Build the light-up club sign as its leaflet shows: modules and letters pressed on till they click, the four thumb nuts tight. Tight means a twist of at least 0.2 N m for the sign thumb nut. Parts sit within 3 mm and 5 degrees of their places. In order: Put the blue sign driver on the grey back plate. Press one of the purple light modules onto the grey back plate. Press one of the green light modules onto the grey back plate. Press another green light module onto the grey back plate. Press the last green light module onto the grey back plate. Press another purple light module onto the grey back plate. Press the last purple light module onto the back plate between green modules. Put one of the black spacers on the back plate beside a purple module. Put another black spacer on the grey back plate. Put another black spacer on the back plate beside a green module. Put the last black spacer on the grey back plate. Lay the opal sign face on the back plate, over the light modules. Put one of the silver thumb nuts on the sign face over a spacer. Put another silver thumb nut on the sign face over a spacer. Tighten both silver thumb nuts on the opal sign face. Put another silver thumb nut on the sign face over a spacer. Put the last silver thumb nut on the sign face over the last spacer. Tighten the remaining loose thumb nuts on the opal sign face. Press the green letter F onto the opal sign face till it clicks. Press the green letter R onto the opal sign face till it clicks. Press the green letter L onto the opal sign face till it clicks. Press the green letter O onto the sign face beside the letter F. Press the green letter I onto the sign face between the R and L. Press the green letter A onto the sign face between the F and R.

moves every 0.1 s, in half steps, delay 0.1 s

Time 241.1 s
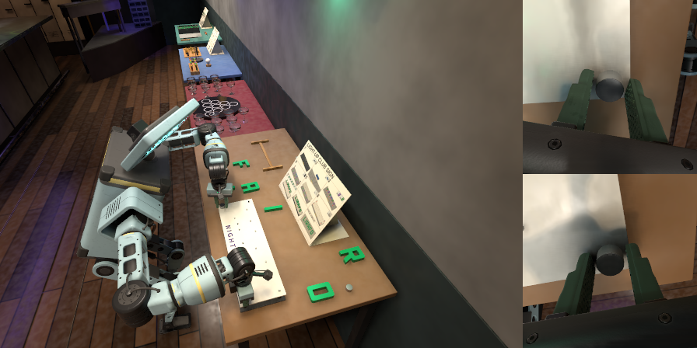C538 R474743379500600499529500404032e403692350 L442744494499600501400499502031e421688569

hold
hold
R500500500500508500500 L500500500500508500500
R500500500500544500500 L500500500500544500500
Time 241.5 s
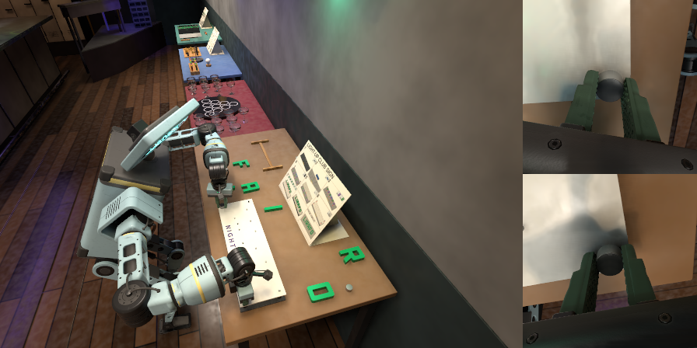C538 R474743379500600499527500404024e403692350 L442744494500600501400500505024e421688569

R500500500500582500500 L500500500500582500500
R500500500500600500500 L500500500500600500500e500502502
R500500500498602500500 L500500500500602502500
R500500502498602500500 L498500500500602502500
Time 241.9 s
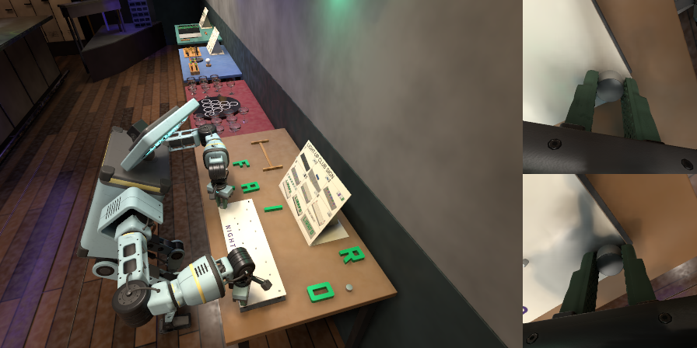C538 R474743379500600500459500409024e403692350 L442744494500600501426499567024e421689568

R500500502498604500500 L498500500500604502500
R500500502498604500500 L498500500500604502500e500502502
R500500502498604500500 L498500500500604502500
R500500502498604500500 L498500502500604502500
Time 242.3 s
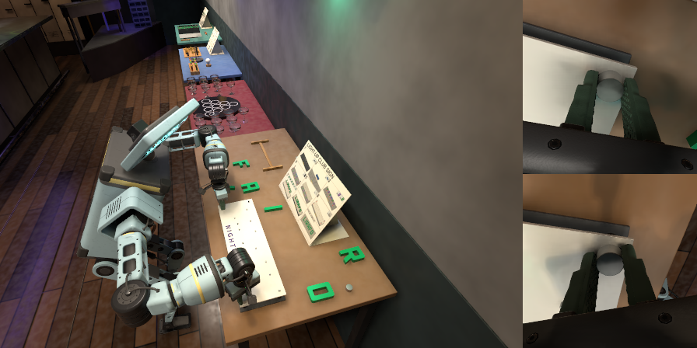C538 R474743379500600500410500456024e403691350 L442744494501600501485499599024e422690569

R500500502500602500500 L498500502499604504500e500504500
R502500502500602500500 L498500502499604504500
R502500502500604500500 L498500502500604502500
R502500502498604500500 L498500502500602502500
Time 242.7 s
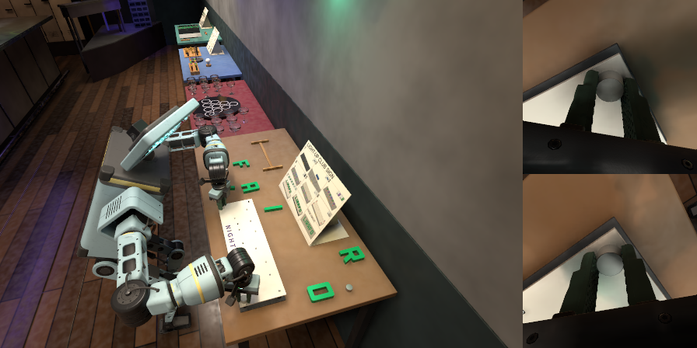C538 R474743379500600500409500541024e403691350 L442744494500600501568499574024e422692569

R502500502498604500500 L498500502500604502500e500498502
R502500502500602500500 L498500502500604502500
R502500502500602498500 L498500502500604502500
R502500502498604498500 L500500502500602502500
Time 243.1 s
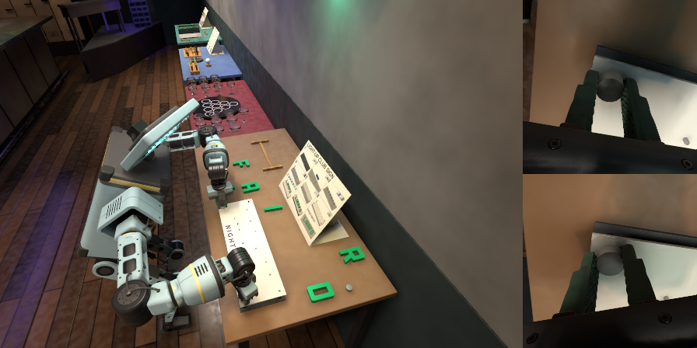C538 R473743379499600500455500589024e403691350 L442744494501600501599499514024e422692569

R502500500498604500500 L500500502499604504500e500502500
R502500500498604500500 L500500502501604504500
R502500500498604500500 L500500502502602502500
R502500500498602500500 L500500502500602502500
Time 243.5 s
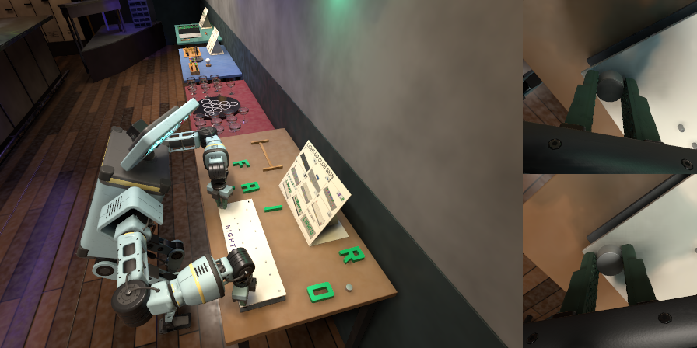C538 R473743379499600500532500595024e403691350 L442744494500600501580500440024e422693569

R502500500496602499500e502510500 L500500502500604502500e498498500
R502500500496604499500 L500500502500604502500
R502500500498604500500 L500500502500604502500
R502500500498604500500 L500500502500604502500
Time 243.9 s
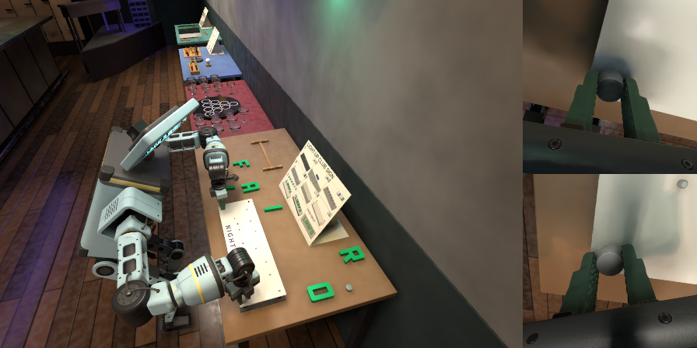C538 R474743379500600500590500544024e403692350 L442744494500600501514501401024e422694569

R502500500498604500500 L500500502500602500500e500498498
R502500500498604500500 L500500502500602500500
R500500500498602500500 L500500502500604502500
R500500500498604500500 L500500502500604502500
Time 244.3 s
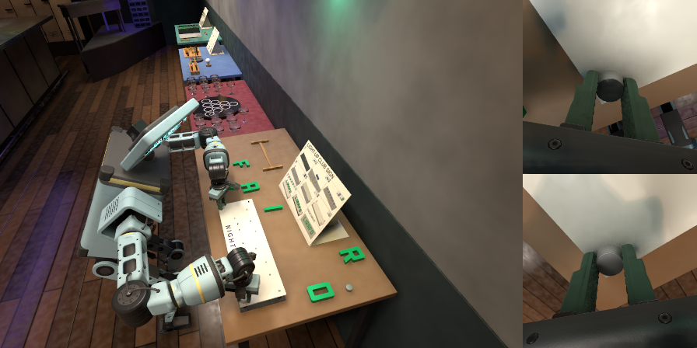C538 R474743379500600500595500468024e403692350 L442744494500600501440501420024e422694569

R500500500498596500500 L500500502500596502500e500498500
R500500500498560500500 L500500502500560502500
hold
hold
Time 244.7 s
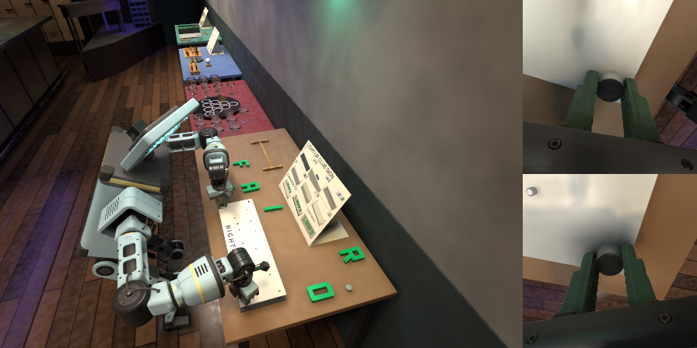C538 R474743379500600500563500422024e403692350 L442744494500600501407501464024e422694569

L500500502500500500500
hold
hold
R500500500500500500515 L500500500500498502515
R500500500500500500508 L500500500500498502508
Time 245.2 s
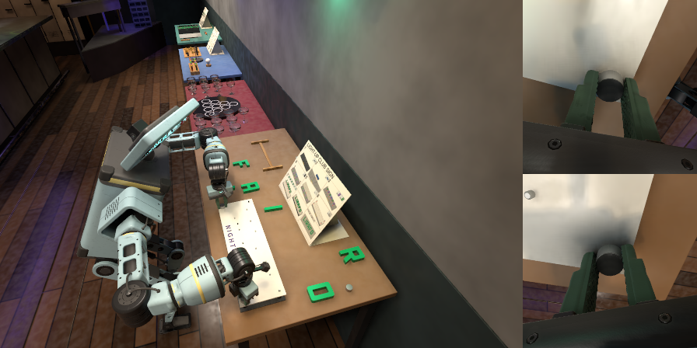C538 R474743379500600500563500422028e403692350 L442744494500600501406500465025e422694568

L500500500500500500500
hold
R500500500500492500500 L500500500500492500500
R500500500500456500500 L500500500500454500500
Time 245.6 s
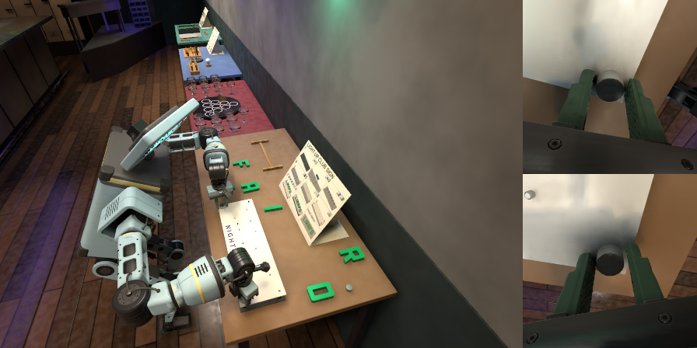C538 R474743379500600500568500427032e403692350 L442744494500600501409500459032e422694568

R500500500500416500500 L500500500500414500500
R500500500500396500500 L500500500500396498500e500494502
R500500500502394500500 L500500500500394498500
R500498500502394500500 L500500500500394498500
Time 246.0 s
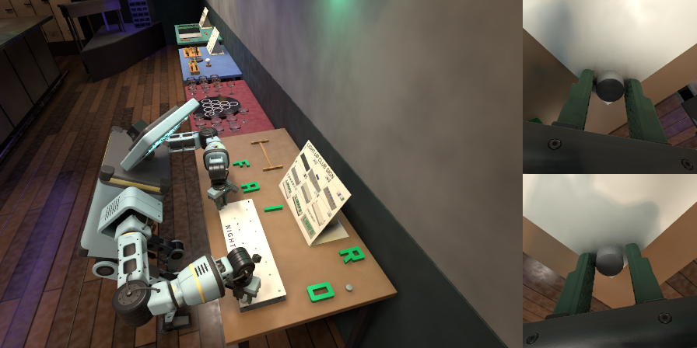C538 R474743379500600500600500495032e403692350 L442744494500600501464501407032e422694569

R500500500500394500500 L500500500500394500500e500496500
R500500500500394500500 L500500500500394500500
R500500500502394500500 L500500500502394500500
R500500500502394500500 L500500500502394500500
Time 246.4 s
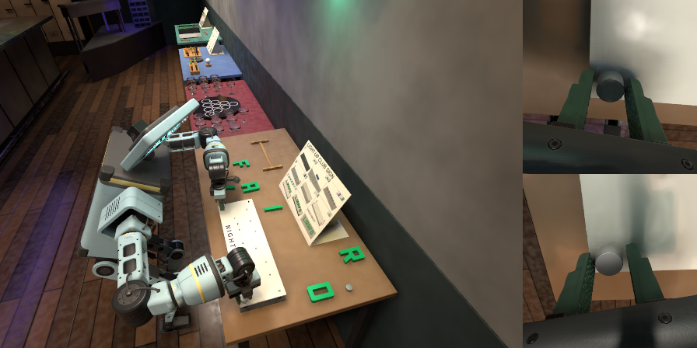C538 R474743379500600500579500561032e403692350 L442744494500600501533501406032e422693569

R500500500500394500500 L500500500500394498500e500494500
R500500500500394500500 L500500500500392498500
R500500500500394500500 L500500500500392500500
R500500500500394500500 L500500500500394500500e500494500
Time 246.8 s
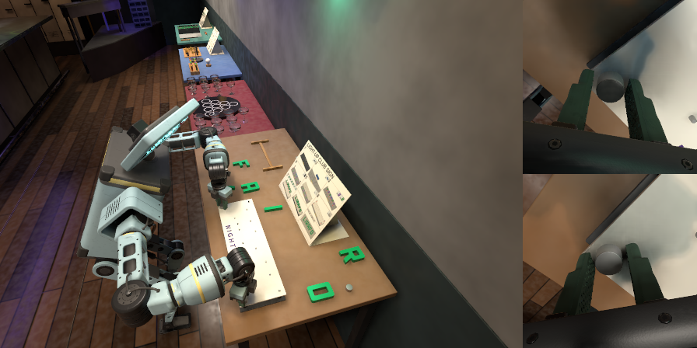C538 R474743379500600500511500599032e403692350 L442744494500600501591500459032e422693569

R500500500502394500500 L500500500502394500500
R500500500502394502500 L500498500502394500500
R500500498500394500500 L500500500500394498500
R500500500500392500500 L500500500500392498500e500496500
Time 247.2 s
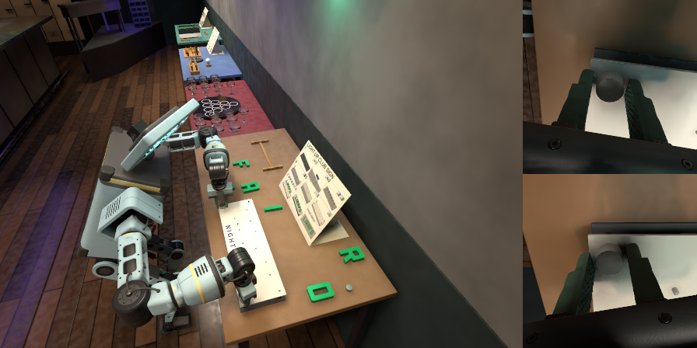C538 R474743379500600500436500577032e403692350 L442744494500600501593500538032e422692569

R500500500500394500500 L500500500500394500500
R500500500500394500500 L500500500500394500500e500494498
R500500500500394500500 L500500500500394498500
R500500500502394500500 L500500500500392498500
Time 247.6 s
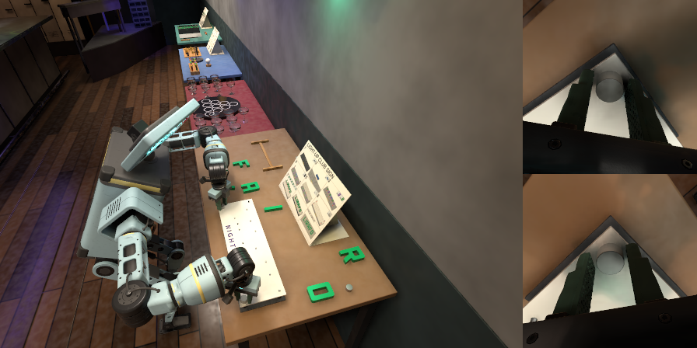C538 R474743379500600500400500496032e403692350 L442744494500600501527499596032e422691569

R500500500502394500500 L500500500500394500500e500494498
R500500500500394500500 L500500500500394500500
R500500500500394500500 L500500500500394500500
R500500500500394500500 L500500502500392500500e498490502
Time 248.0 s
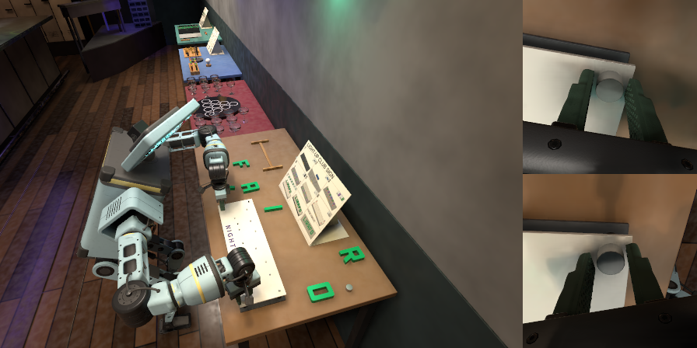C538 R474743379500600500434500425032e403692350 L442744494500600501449499586032e422690569

R500500500502394500500e500500498 L500500502502394498500
R500500500502394500500 L500500500502394498500
R500502500500400500500 L498502500500400500500e500496500
R500496500500438500500 L500496498498438498500
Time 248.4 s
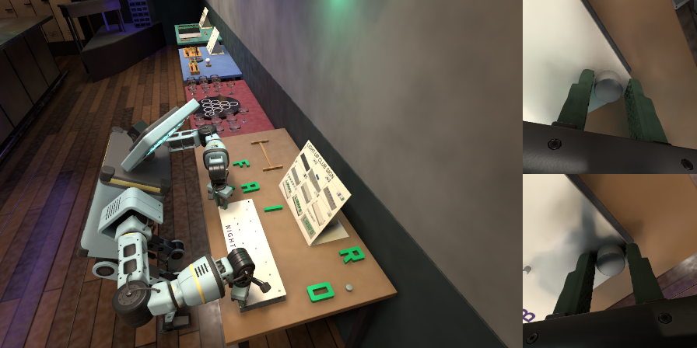C538 R474743379500600500496500400032e403692350 L441744494500600501406499533032e421689569

L500502500500480500500
R500502500500498500500
L500500500500500500500
R500500500500500500500
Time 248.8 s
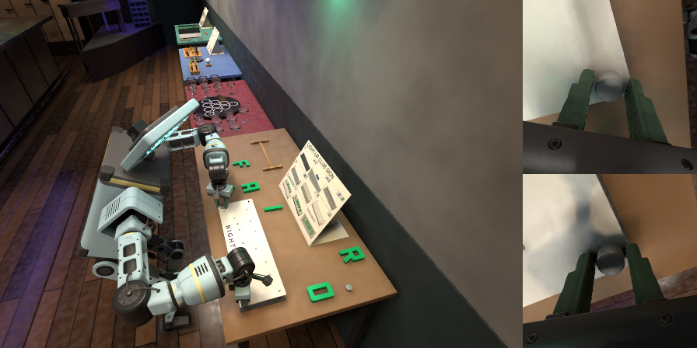C538 R474743379500600500506500400032e403692350 L441744494500600501403499524032e421688569

hold
R500500500500500500482 L500500500500500500482
hold
hold
hold
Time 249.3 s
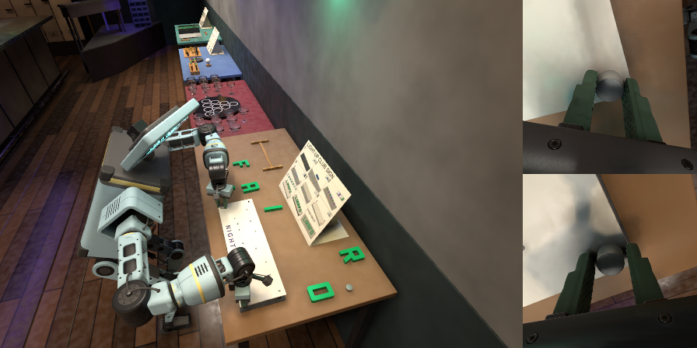C538 R474743379500600500506500400032e403692350 L442744494500600501403500524024e421688569

hold
hold
hold
hold
